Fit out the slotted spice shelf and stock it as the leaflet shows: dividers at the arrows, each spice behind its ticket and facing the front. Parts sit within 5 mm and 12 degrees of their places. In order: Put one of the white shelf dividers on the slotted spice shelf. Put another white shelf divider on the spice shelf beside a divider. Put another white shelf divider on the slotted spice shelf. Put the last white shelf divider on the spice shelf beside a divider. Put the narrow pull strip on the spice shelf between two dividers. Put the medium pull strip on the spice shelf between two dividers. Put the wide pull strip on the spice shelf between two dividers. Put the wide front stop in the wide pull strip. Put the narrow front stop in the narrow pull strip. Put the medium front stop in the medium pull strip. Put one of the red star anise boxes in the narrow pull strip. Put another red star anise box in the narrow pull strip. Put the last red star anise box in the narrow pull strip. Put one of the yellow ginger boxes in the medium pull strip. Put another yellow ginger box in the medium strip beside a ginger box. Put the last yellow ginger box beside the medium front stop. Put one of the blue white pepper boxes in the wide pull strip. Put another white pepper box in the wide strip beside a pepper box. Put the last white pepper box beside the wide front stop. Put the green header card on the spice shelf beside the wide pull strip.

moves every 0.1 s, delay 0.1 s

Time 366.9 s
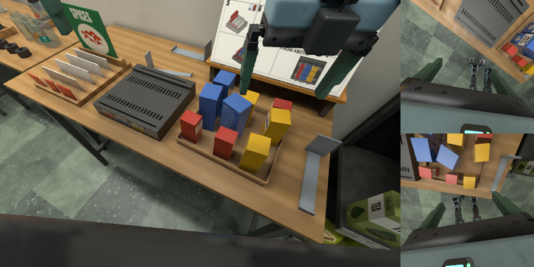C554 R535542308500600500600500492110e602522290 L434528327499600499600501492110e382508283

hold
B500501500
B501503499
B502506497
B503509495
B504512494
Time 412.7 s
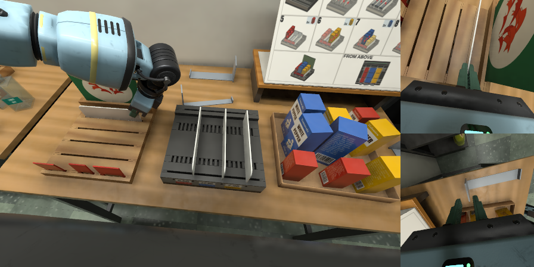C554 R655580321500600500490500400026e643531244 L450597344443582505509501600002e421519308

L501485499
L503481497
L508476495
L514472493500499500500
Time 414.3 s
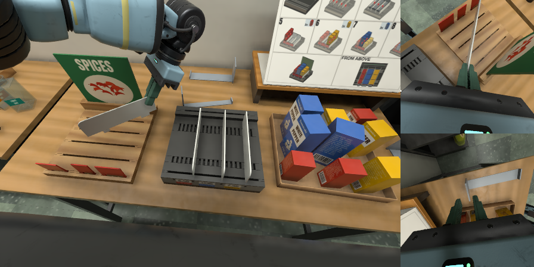C554 R655581321500600500490500400026e642531245 L468580339452582468446501584002e436515309

L511498499500483500500
L511498498500483500500
L512499498500484500500
L512500498500483500500
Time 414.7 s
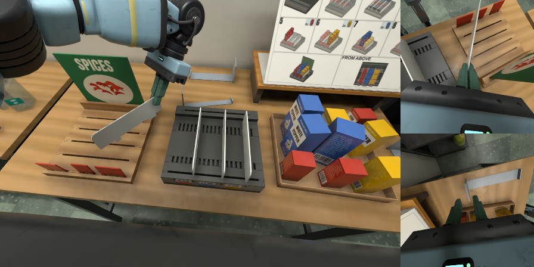C554 R655581321500600500490500400026e642531245 L473580338462582457426501567002e439518310

L512500498500483500500
L512498499500483500500
L512498499500483500500
L512499499500483500500
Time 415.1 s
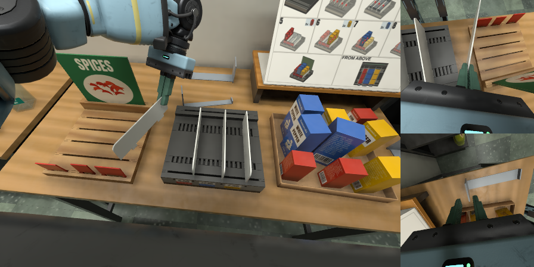C554 R655581321500600500490500400026e642531245 L478579338474582449411501545002e441520310

L512499499500483500500
L513500499500483500500
L517502500500484500500
L520505501499487500500
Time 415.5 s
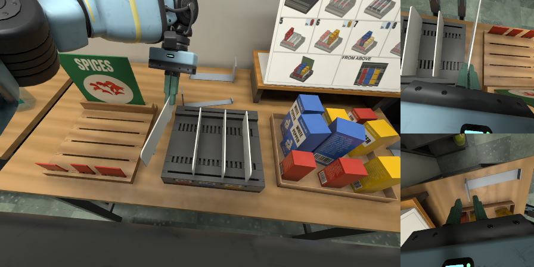C554 R655581321500600500490500400026e643531245 L484579338489582444402500521002e441522310

L519511502499491500500
L515515502500495500500
L508515501
L502512500
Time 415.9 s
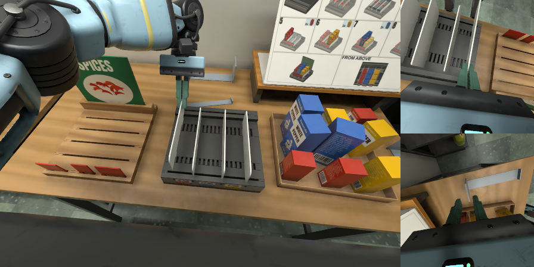C554 R655581321500600500490500400026e642531245 L491584338495581442400500509002e446526311

Le500499500
Re500504500
L500499500500500500500
hold
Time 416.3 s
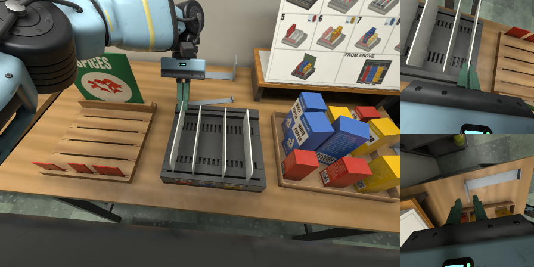C554 R655579321500600500490500400026e642531244 L491584338495582442400501509002e447526310

hold
hold
L500502499
L499504499
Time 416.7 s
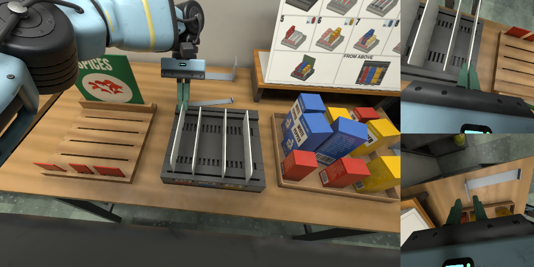C554 R655580321500600500490500400026e642530244 L491585338495582443400501509002e447525310

L499505500
L500504500500501499500
hold
L500501500
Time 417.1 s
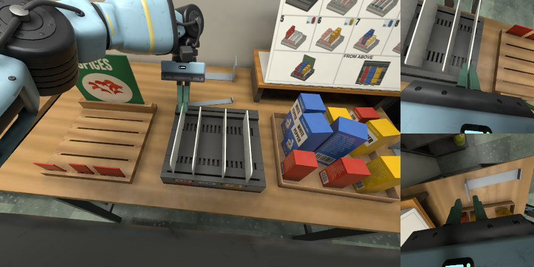C554 R655580321500600500490500400026e642530244 L491587338496582443400501510002e447526310

hold
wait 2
L500501499
L500503499
L500504500
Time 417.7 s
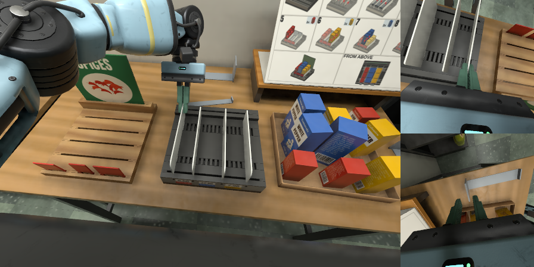C554 R655580321500600500490500400026e642530244 L491588338496582443400501510002e447526311

L500504500
L500503500
L500503500
L500504500
